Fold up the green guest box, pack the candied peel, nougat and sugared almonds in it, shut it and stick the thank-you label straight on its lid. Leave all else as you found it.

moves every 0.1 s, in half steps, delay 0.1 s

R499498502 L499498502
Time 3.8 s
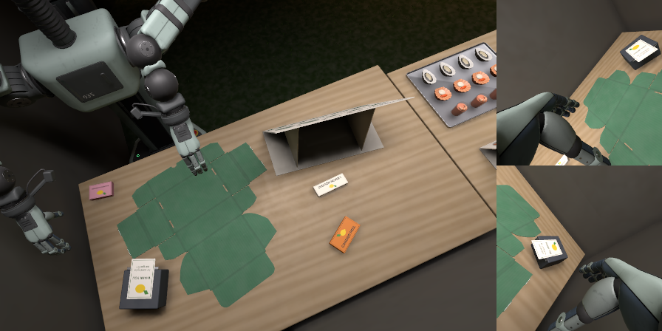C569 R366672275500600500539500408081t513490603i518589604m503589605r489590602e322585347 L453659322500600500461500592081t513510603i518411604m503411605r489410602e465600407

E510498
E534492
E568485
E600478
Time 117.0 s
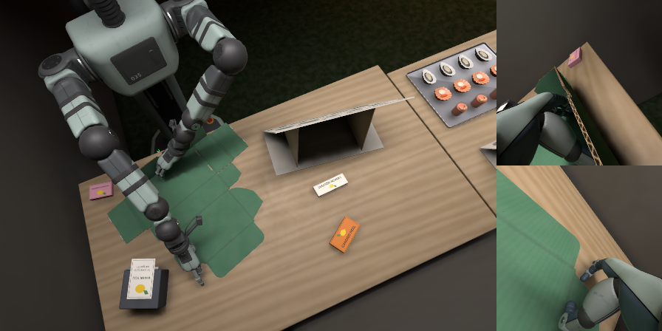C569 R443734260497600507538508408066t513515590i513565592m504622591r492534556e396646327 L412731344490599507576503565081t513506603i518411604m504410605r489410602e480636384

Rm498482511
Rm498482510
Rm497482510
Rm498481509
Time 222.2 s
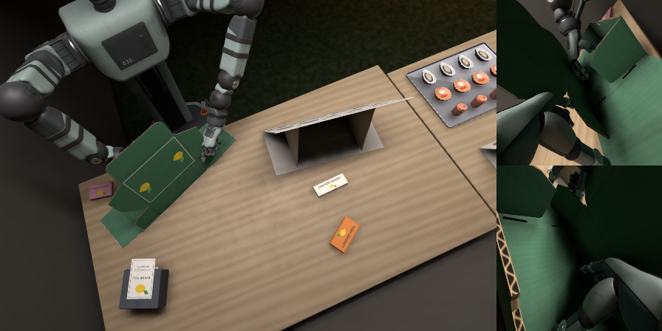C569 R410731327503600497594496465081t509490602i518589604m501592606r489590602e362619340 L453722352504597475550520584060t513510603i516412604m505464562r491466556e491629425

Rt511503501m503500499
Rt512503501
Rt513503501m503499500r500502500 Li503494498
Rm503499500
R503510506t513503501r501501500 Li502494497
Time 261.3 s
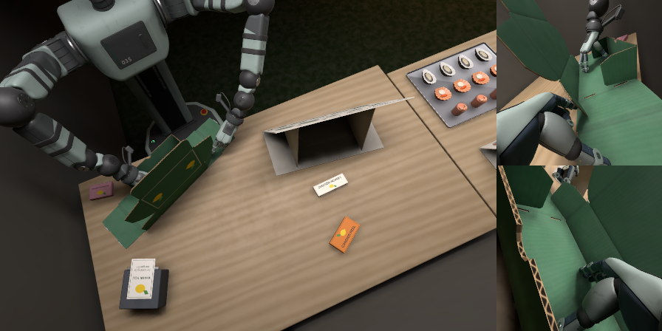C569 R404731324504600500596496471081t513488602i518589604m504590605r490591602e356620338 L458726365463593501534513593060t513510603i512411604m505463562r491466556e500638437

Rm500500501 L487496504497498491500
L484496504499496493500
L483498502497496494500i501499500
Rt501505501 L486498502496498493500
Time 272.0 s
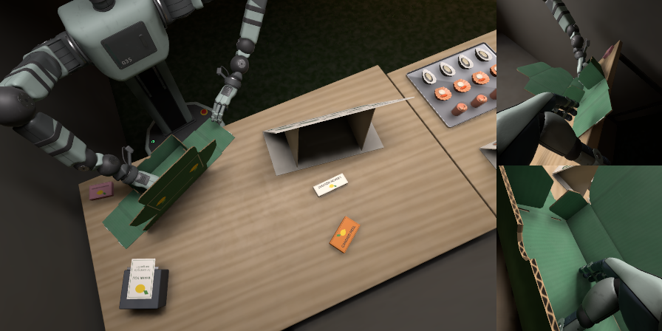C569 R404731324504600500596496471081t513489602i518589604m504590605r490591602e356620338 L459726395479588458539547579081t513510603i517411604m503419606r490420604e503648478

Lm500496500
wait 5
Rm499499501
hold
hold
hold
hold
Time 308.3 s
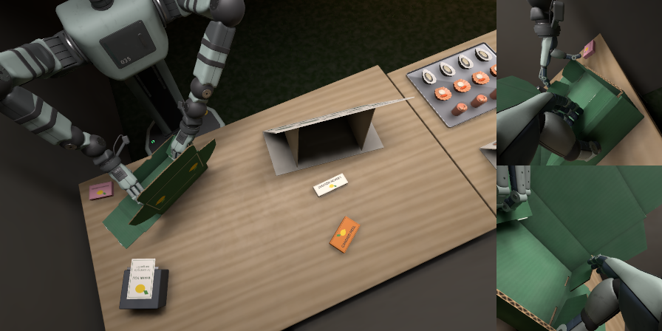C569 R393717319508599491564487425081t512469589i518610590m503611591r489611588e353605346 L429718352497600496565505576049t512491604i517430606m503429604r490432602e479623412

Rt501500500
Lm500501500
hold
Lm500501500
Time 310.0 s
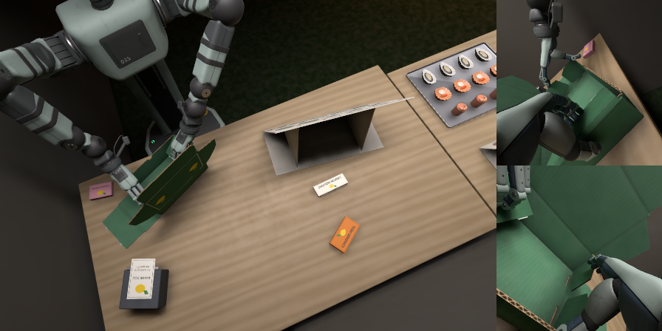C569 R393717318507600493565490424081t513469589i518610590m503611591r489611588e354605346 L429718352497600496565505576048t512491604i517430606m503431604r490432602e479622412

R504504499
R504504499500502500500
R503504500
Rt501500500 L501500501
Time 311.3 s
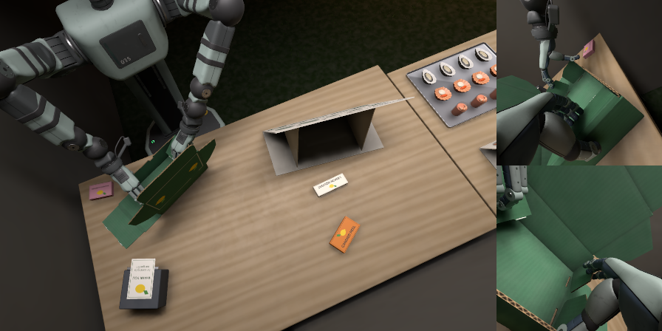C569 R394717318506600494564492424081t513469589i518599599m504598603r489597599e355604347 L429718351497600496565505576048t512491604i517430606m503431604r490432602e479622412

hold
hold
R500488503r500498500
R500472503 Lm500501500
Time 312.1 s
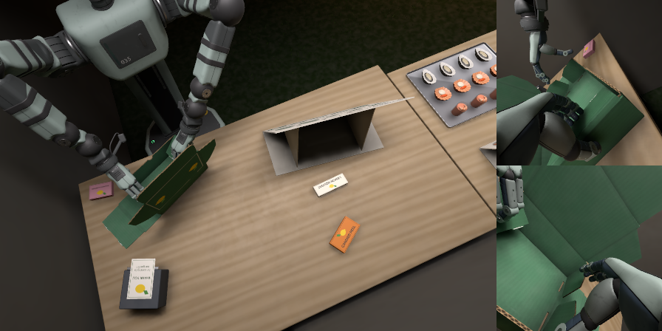C569 R394710317506600493568491427081t514469589i518591604m504593605r490592601e352599351 L429718352497600496565505576048t512491604i517430606m503430605r490432602e479622412

hold
hold
hold
R499496501499494501500t499500501i500498501m500496501r500498501
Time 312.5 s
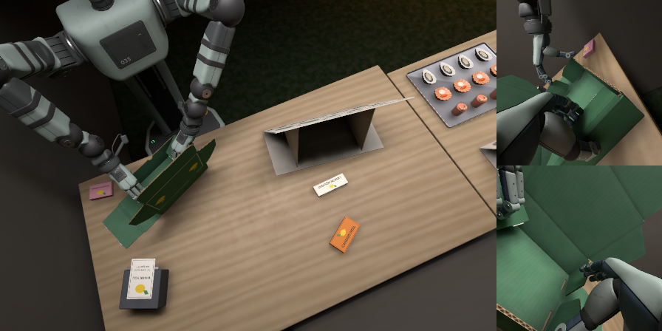C569 R394713318506600494566491425081t514469589i518591604m504593605r489592601e354601350 L429718351497600496565505576048t512491604i517430606m503430604r490432602e479622412

R500494497499486501500t499504504i500494502m500493500r500495501
R502490493499478501500t499507506i500491502m500490500r500491501
R503488492500472503500t500510508i500489501m500489500r500490500
R500488492498470504500t500511507i500490500m500489500r500489500
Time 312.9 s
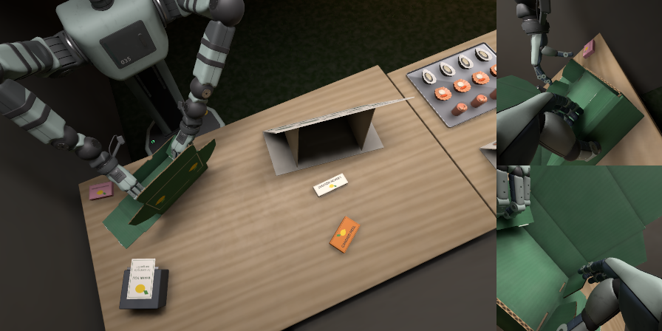C569 R394711316505600493574492434081t513473594i518583606m504585605r489586602e351601349 L429718351497600496565505576048t512491604i517430606m503430604r490432602e479622412

R502490493498470504500t500511506i500490499m500488500r500489500
R503490492498470504500t500509505i500490500m500488500r500489500
R505488490498470504500t500508504i500490500m500489500r500489500
R503488492498470504500i500495500m500495500r500495500 Li500501500
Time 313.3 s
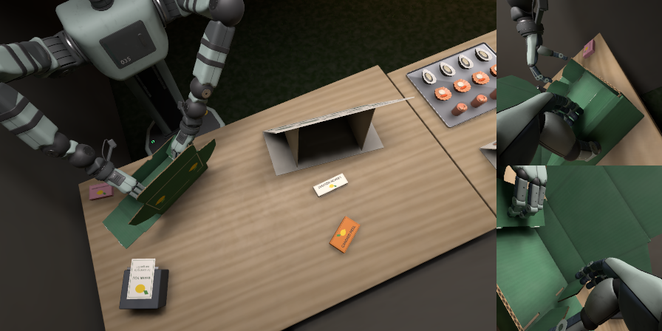C569 R395709314503600493587494452073t513485601i518571605m504570605r489572602e347601348 L429718351497600496565505576048t512491604i517430606m503430604r490432602e479622412

R503490492500470503500t500506502i500496500m500496500r500495500
R503490492500470503500t500508502 Lm500500501
R502490493498470504500t500510501
R502488493498470504500t500511501
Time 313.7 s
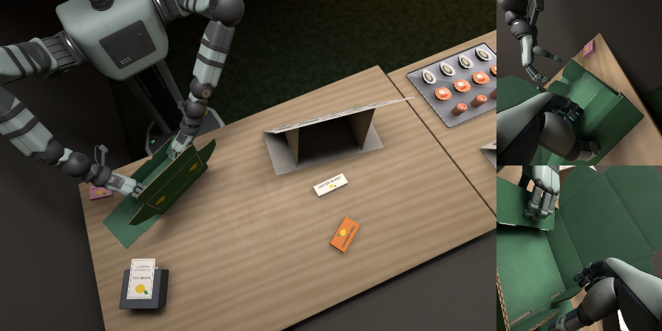C569 R395707312502600494596496473060t513493604i518566605m504565605r489566602e345602348 L429718351497600496565505576048t512491604i517430606m503430605r490432602e479622412

R503488492498472504500t500511500
R503488492500472503500t500511500 Lm500501500
R503488492500470503500t500511500
R503490492497470503500t500504500i500497500m500499500 Lm500501499
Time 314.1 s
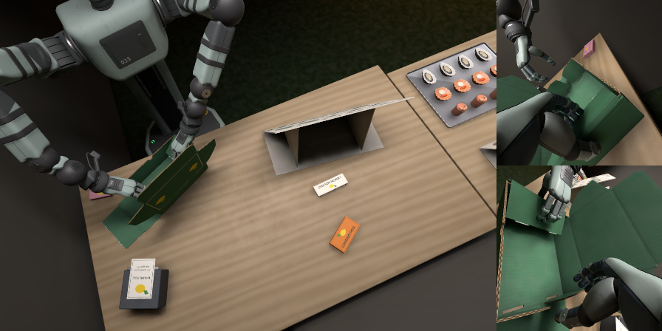C569 R396705310501600493600499494046t513507605i518565605m504565605r489566602e346603347 L429718351497600496565505576048t512491604i517430606m503430605r490432602e479622412

R504494493497470503500t501518498i499489498m500494499
R504500496497470503500t500502500i500501500m500501500
R506502497497470503500t500501500i500503500m500502500
R506502497494470503500 Li500499500
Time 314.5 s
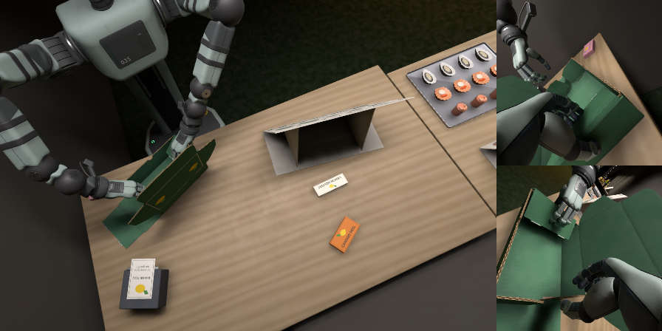C569 R397705308501600491599501516032t513517604i517561605m504563605r489566602e347605345 L429718351497600496565505576048t512491604i517430606m503431604r490432602e479622412

R506502497494470503500
R504502499496470501500 L500498503
R504502496496470501500
R504502496496472501500
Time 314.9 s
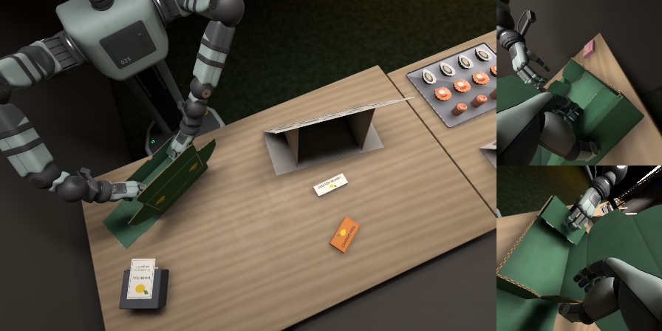C569 R398705307501599489593503536039t513514605i518565605m504565605r489566602e350608343 L429718351497600496565505576048t512491604i517430606m503431604r490432602e479622412

R504502496496472504500 Li500501500m500500501
R504502496496470504500
R504502496496470501500
R503506497496470501500
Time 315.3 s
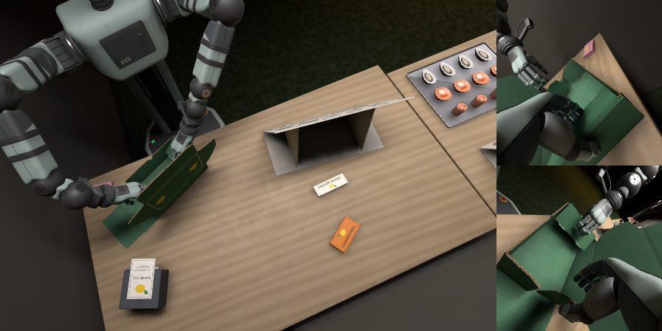C569 R399706305502599486583506555039t513514605i518565605m504565605r489566602e353611341 L429718351497600496565505576048t512491604i517430606m503430605r490432602e479622412

R504512496496472501500
R506530497497482503500
R506548497
R504550499
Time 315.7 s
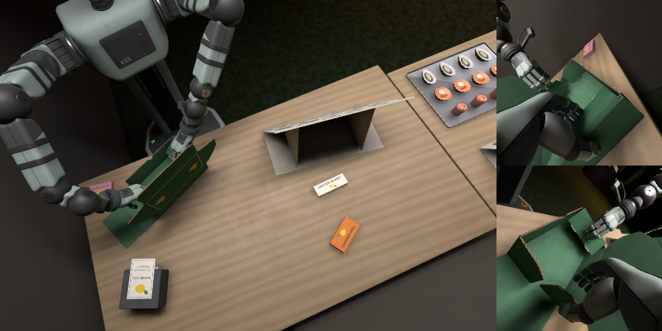C569 R400711304503599484571509570039t513514605i518565605m504565605r489566602e356617339 L429718351497600496565505576048t512491604i517430606m503430605r490432602e479622412

R504538499499500499500 Lm500501499
R501520501
hold
hold
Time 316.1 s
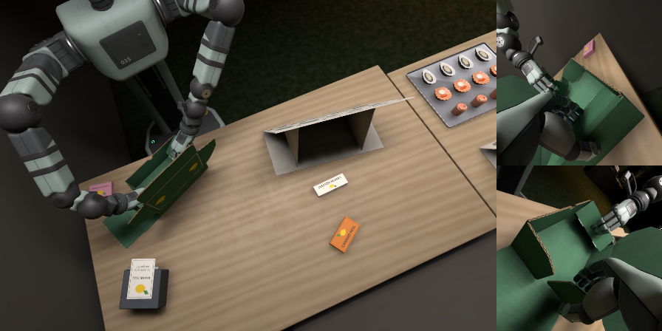C569 R400718303504599484571509570039t513514605i518565605m504565605r489566602e358623336 L429718351497600496565505576048t512491604i517430606m503431604r490432602e479622412

hold
Rt500502500i500499500m500499500r500498500
Rt500505500i500495500m500495500r500495500
Rr500495500
Rt500505500i500495500m500495500r500495500
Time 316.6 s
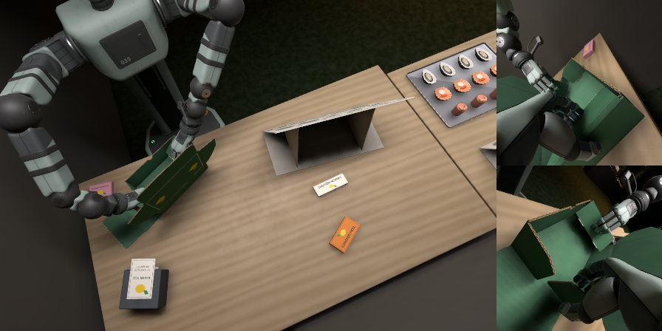C569 R400718303504599484571509570034t513516605i518562605m504563605r489563602e358623336 L429718351497600496565505576048t512491604i517430606m503431604r490432602e479622412

Rt500504500i500496500m500495500r500495500 Lm500500501
Rt500504500i500496500m500495500r500495500
Rt500504500i500496500m500495500r500495500
Rt500504500i500496500m500495500r500494500
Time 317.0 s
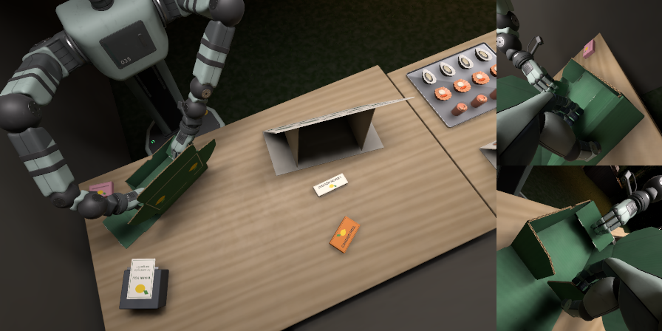C569 R400718303504599484571509570024t513521605i518557605m504557605r489557602e358623336 L429718351497600496565505576048t512491604i517430606m503431605r490432602e479622412

Rt500505500i500496500m500495500r500494500
Ri500496500m500495500r500494500
Rt500505500i500496500m500495500r500494500
Rt500505500i500495500m500495500r500494500
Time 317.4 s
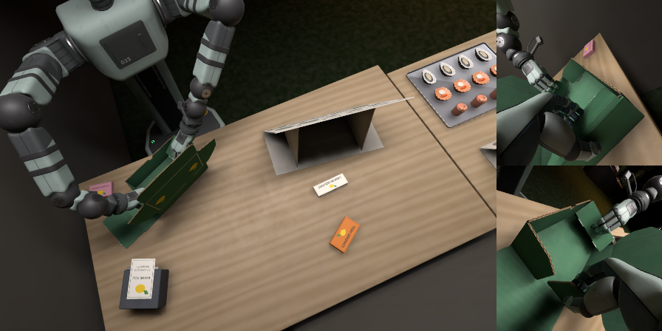C569 R400718303504599484571509570014t513526605i518552605m504551605r489550602e358623336 L429718351497600496565505576048t512491604i517430606m503431605r490432602e479622412

Rt499505500i500495500m500495500r500494500 Lm500499500
Rt499505500i500495500m500495500r500495500
Rt499500500i500495500m500495500r500499499 Lm500499499
Rt500500499i500495500m500496500 Lm500500499
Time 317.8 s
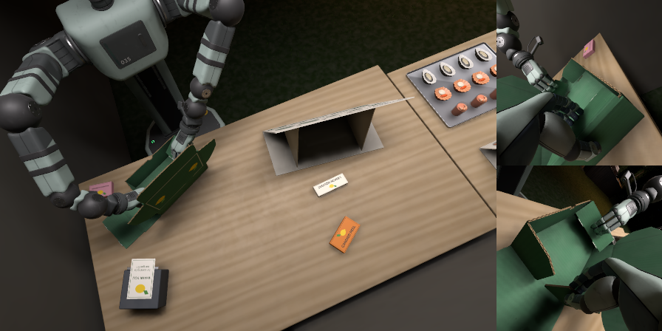C569 R400718303504599484571509570005t513529605i518547605m504546605r489546603e358623336 L429718351497600496565505576048t512491604i517430606m503430605r490432602e479622412

Rt500506498i500499499m500499499r501497499
Rt501514496i500496498m500499498r501498499
Rt502519494i499494497m500497498r501497499
Rt502518493i499494497m500495497r501496498
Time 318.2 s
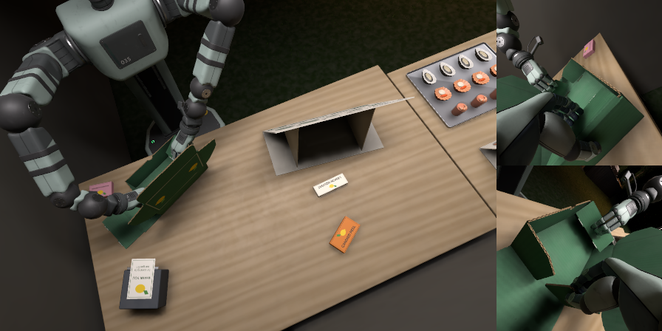C569 R400718303504599484571509570001t512530604i518543604m504545605r489546603e358623336 L429718351497600496565505576048t512491604i517430606m503430604r490432602e479622412

Rt502516494i499493497m500493497
Lm500501501
R498500504497500497500i500492497
R496502507495500494500
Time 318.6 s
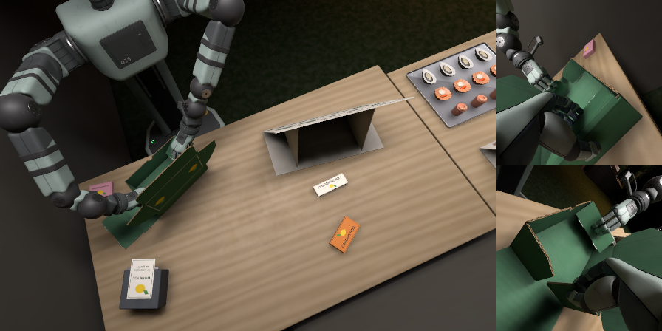C569 R400718303504599483571509570000t513533604i517543604m503545605r490546602e358623336 L429718351497600496565505576049t512491604i517430606m503430604r490432602e479622412

R494502508493500493500
R494502508492500491500
R494504505492500491500
R494504505492500491500
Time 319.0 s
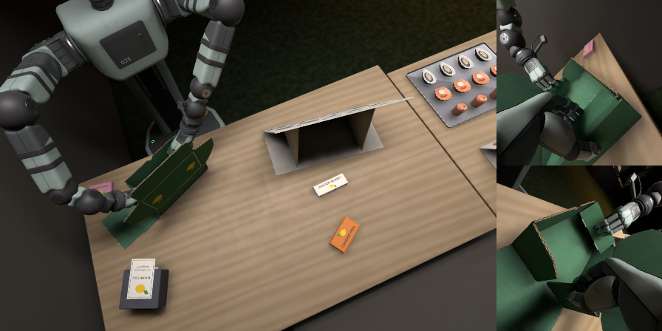C569 R400719304509597479571508570000t513533604i518543605m503544605r490545602e358621337 L429718351497600496565505576048t512491604i517430606m503431605r490432602e479622412

R494504505493502493500
R494504505493502493500 Lm500500499
R496504504495500494500t501515494i499492496r500498499
R498502504496500496500
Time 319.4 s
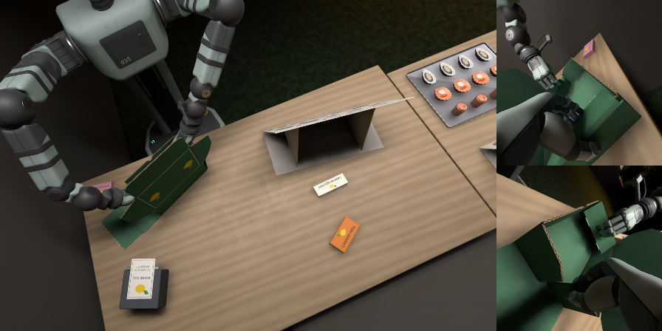C569 R398720305515595473572508569000t513533604i518543605m503544605r490545602e357620337 L429718351497600496565505576048t512491604i517430606m503431604r490432602e479622412

hold
hold
Lm500500501
hold
hold
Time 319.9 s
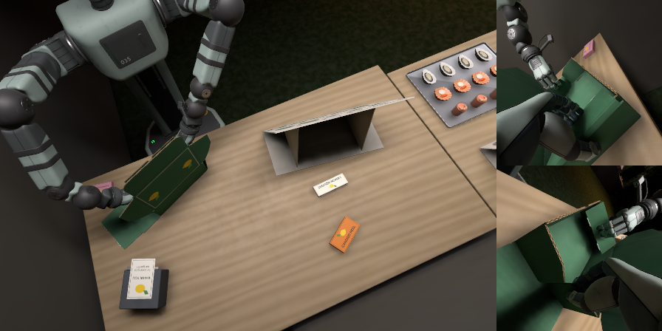C569 R398720305516595472572508569000t513533604i518543604m503544605r490545602e356620337 L429718351497600496565505576048t512491604i517430606m503430604r490432602e479622412

L499500501499500501500t501499500r500498500
Rr500499500 L499502501497500503500
L500504500496500504500
L500504500496500504500m500501501
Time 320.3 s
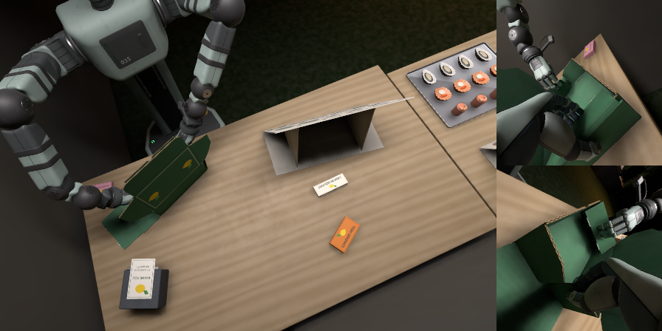C569 R398720305516595472572508569000t513533604i518543604m503544605r490545602e356620337 L429718351496600495565507576048t512491604i517430606m503430605r490431602e479623412

L499502501496500504500
L497502503t500498500
L499502501499500501500m501501500
hold
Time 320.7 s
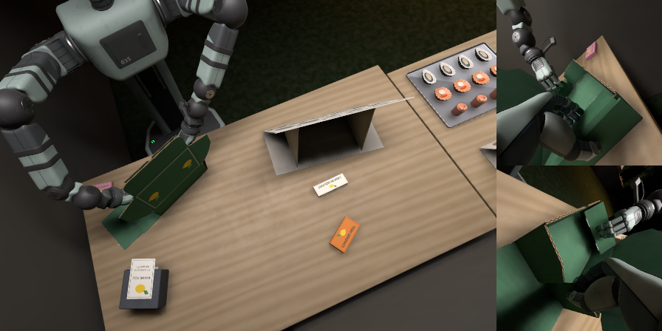C569 R399720305516595472572508569000t513533604i518543604m503544605r490545602e356620337 L428719351494600492565510576048t513491604i517430606m503431606r490430602e481625413

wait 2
L500500503501500499500t500499500i500503500r500504500
L501502504503500497500i500504500r500505500
L501504504504500496500i500504500m499500500r500505500
L501504504504500496500i501500500m499500500r500504500
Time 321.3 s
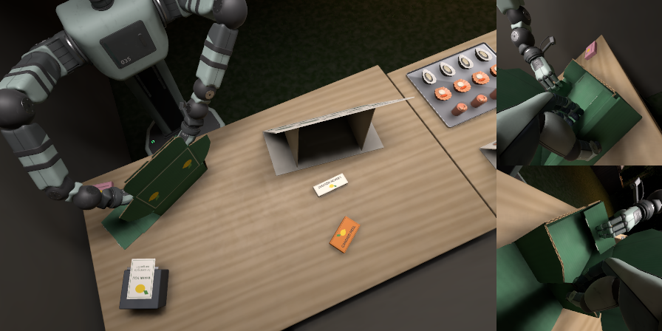C569 R399720305516595472572508569000t513533604i518543604m503544605r490545602e356620337 L429719351494600493565509576047t513491604i517432606m504431606r490433602e480624412

L503504506504500496500t500492499i500504499m500503499
Rt500515494m501493496 L504504507504500496500r500501500
Lt500492500
L501502504501500499500i500505500m500504500r500502499
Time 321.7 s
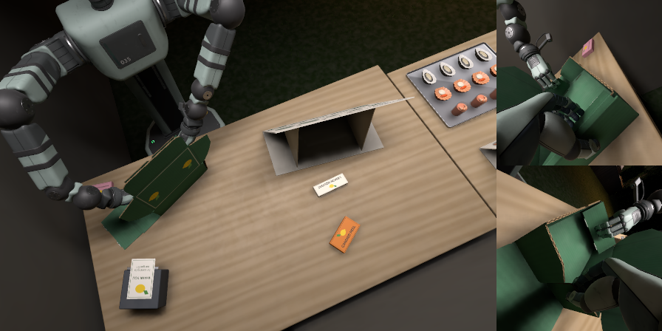C569 R398720305516595472572507569000t513533604i518543604m503544605r490545603e356620337 L429720352497600496565505576041t513487604i518434605m504432605r490435602e479624411

Lr500503499
Lt500496500i500505500m500504500
Lt501494499i500506499m500504499r500501500
Lt501493499m500504500
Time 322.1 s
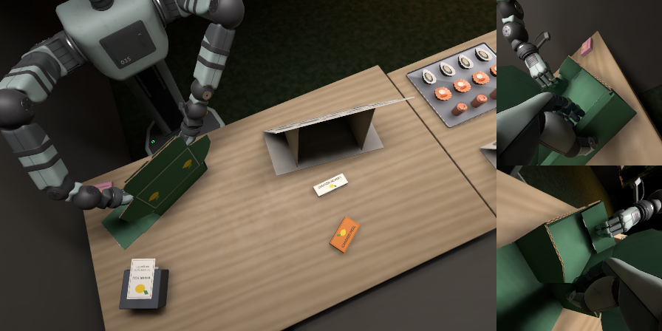C569 R398720305516595472572508569000t512533604i518543604m504544605r490545603e356620337 L429720352498600497565504576036t513484604i518436605m504435605r490437602e479623411

Lt501491498i500506499
Lt501490499i500506500m500503500r500501500
Lt500490498i500506499m500504499
Li500506499m500504499
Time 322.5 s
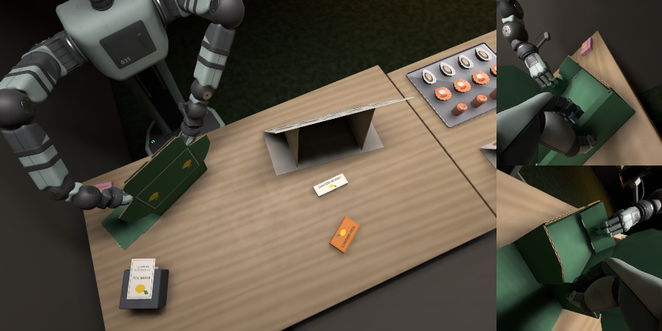C569 R399720305516595472572508569000t512533604i518543604m504544605r490545602e356620337 L429720352498600497565503576028t513480604i518440605m504439605r490438602e479623411

Ri499491496m500495497r500497499 Lt500495499i500504499
Lt500498500i500502500
L500498503t499500500i500501500
Lt500495499i500504500m500501500
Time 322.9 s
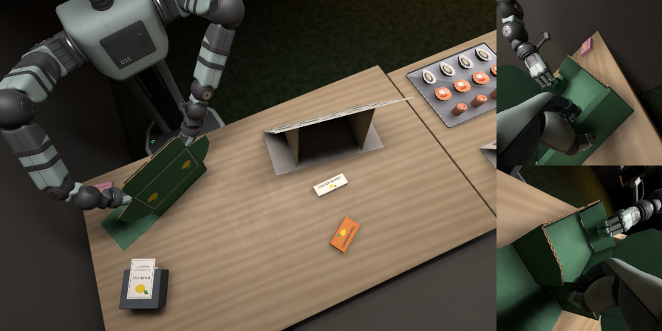C569 R398720305516595472572508569000t512533604i517543604m503543605r490543602e356620337 L429720352498600497565504576023t513478604i518442605m504442604r490438602e479623411

L501498504t501488497i500508499m500503500r500501500
L504500507t501483495i500510497m500504499r500502500
L504502507501500499500m500504499
L503500506t501487496i499510497m500505499r500502500
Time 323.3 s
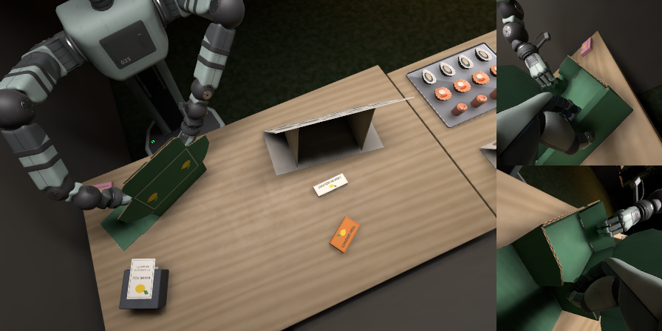C569 R398720305516595472572508569000t512533604i517543604m503543604r489543602e356620337 L430720352498600497565504576016t513473603i518445605m504443604r490439602e479623412

L503500506r500502500
Lt501493498i499509498m500504500
Lt500497500i500505499
Lt500500501i500503500m500502500
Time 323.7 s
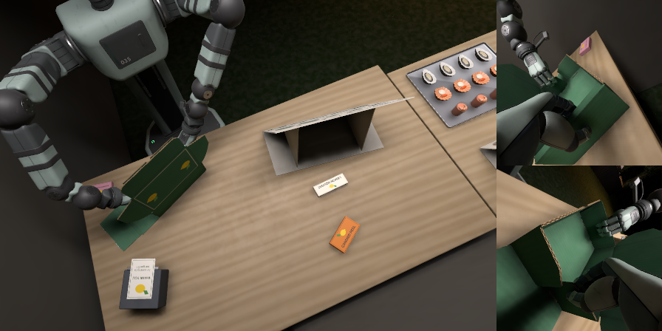C569 R398720305516595472572508569000t512533604i517543604m503543604r489543602e356620337 L430721353498600498565503576008t513468602i517448604m504447604r490441602e479623412

Lt500502501i500501500m500501500
Lt500503501m499500500
Lt500503501i501500500
Lt500503501m500499500
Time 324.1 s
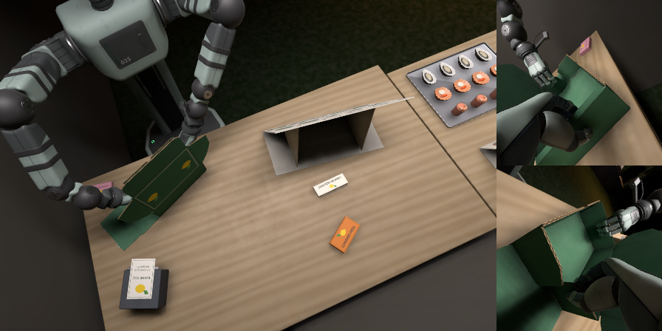C569 R398720305516595472572508569000t512533604i517543604m503543604r489543602e356620337 L430721353498600498565503576011t513470603i517448605m504447605r490442602e479623412

Li500499500r500499500
Lt500502500
hold
Lt500504500i500498500m500499500r500502500
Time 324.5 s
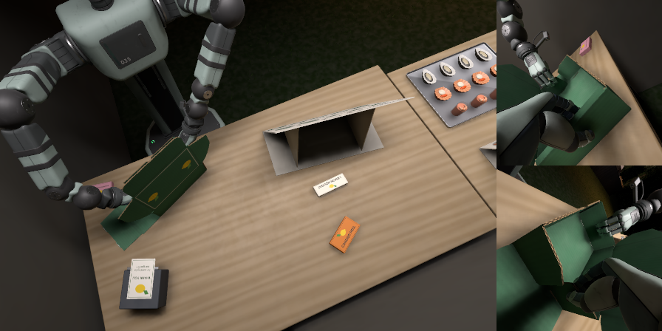C569 R398720305516595472572508569000t512533604i517543604m503544604r489543602e356620337 L430721353498600498565503576016t512474604i518445605m503445605r490441602e479623412

Lt500497500i500499500
Rt499514495i500490495m501495498 L501502504r500504500
Lt500496500r500504500
Lt500497500r500504500
